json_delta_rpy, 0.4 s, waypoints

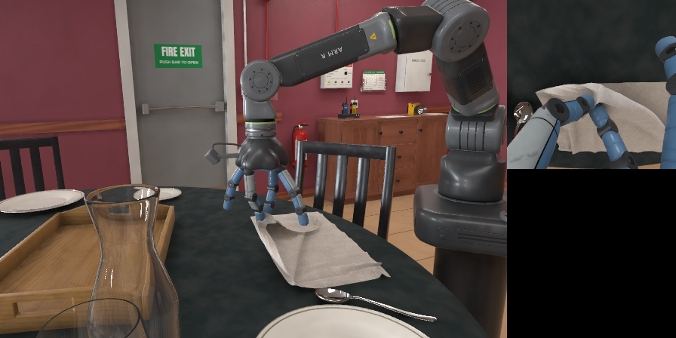R 427 400 119, -1 1 -100, -21 -98 0, 0, tips 0 -7 148, 89 0 145, 0 8 148, -90 0 145. Camera 172 1019 347, 39 -90 -21, -92 -40 -2

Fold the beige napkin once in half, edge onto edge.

{"arm": {"position": {"x": 42.0, "y": 1.0, "z": -49.0}, "rotation": {"roll": 0.0, "pitch": -0.3, "yaw": 16.0}, "thumb": {"thumb_x": 0.0, "thumb_y": 30.0, "thumb_z": -22.0}, "index": {"index_x": 0.1, "index_y": 0.0, "index_z": -0.1}, "middle": {"middle_x": 0.5, "middle_y": -39.3, "middle_z": -32.7}, "ring": {"ring_x": 0.3, "ring_y": 0.0, "ring_z": 0.1}}}
